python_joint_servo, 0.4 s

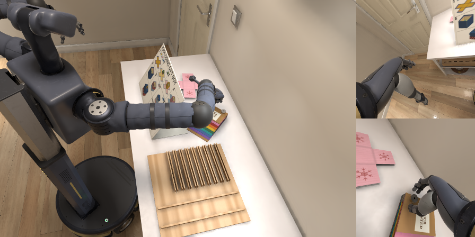R joints 98 50 -122 86 63 -40 60, 647 -324 59, 0 0 -100, 100 -8 0, 40, tips 15 19 124, 24 74 125, 6 74 125, -10 40 66, -21 39 60. L joints 60 124 -41 142 101 -58 30, 317 374 282, 0 0 -100, -100 0 0, 96, tips 15 12 123, 21 -106 124, 4 -106 125, -13 -107 122, -28 -104 102. Torso joints 661. Base. Camera -168 -729 1002, 50 38 -78, 66 -75 6
right.servo_j([1.712, 0.871, -2.126, 1.501, 1.096, -0.694, 1.040])
right.gripper.move(0.040)
right.move_thumb(0.015, 0.019, 0.124)
right.move_index(0.024, 0.074, 0.125)
right.move_middle(0.006, 0.074, 0.125)
right.move_ring(-0.010, 0.040, 0.066)
right.move_little(-0.021, 0.039, 0.060)
left.servo_j([1.056, 2.171, -0.712, 2.481, 1.766, -1.015, 0.524])
left.gripper.move(0.096)
left.move_thumb(0.015, 0.012, 0.123)
left.move_index(0.021, -0.106, 0.124)
left.move_middle(0.004, -0.106, 0.125)
left.move_ring(-0.013, -0.107, 0.122)
left.move_little(-0.028, -0.104, 0.102)
torso.move(0.661)
base.move(0.000, 0.000, 0.000)

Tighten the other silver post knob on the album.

right.servo_j([1.705, 0.900, -2.128, 1.425, 1.454, -0.526, 0.426])
left.servo_j([1.055, 2.171, -0.718, 2.483, 1.760, -1.010, 0.526])
torso.move(0.663)
